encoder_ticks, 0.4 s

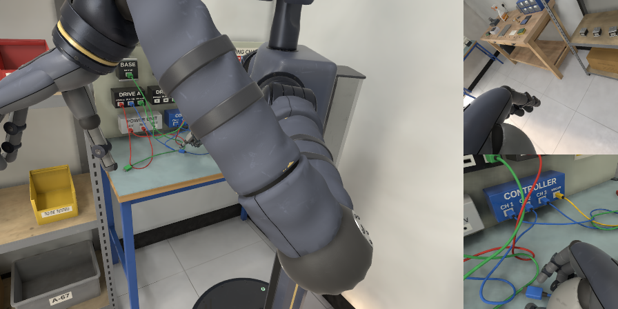R joints -29 14 9 123 -34 -76 130, 336 -462 57, 62 -24 -75, -35 -94 0, 17, tips 15 24 124, 15 69 125, 7 43 74, -10 40 66, -21 40 59. L joints 5 82 43 112 88 -102 17, 389 470 481, 0 0 -100, -100 0 0, 96, tips 15 12 123, 21 -106 124, 4 -106 125, -13 -107 122, -28 -104 102. Torso joints 794. Base. Camera 209 787 666, -7 -89 -46, -100 3 9
1714,2207,2154,3443,1661,1181,3522,17,15,24,124,15,69,125,7,43,74,-10,40,66,-21,40,59,2101,2986,2540,3319,3049,886,2239,96,15,12,123,21,-106,124,4,-106,125,-13,-107,122,-28,-104,102,794,0,0,2048

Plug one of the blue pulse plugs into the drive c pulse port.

1702,2235,2175,3364,1689,1291,3539,16,15,24,124,14,69,125,7,43,74,-10,40,65,-21,40,59,2101,2985,2540,3318,3048,886,2237,96,15,12,123,21,-106,124,4,-106,125,-13,-107,122,-28,-104,102,794,0,0,2048
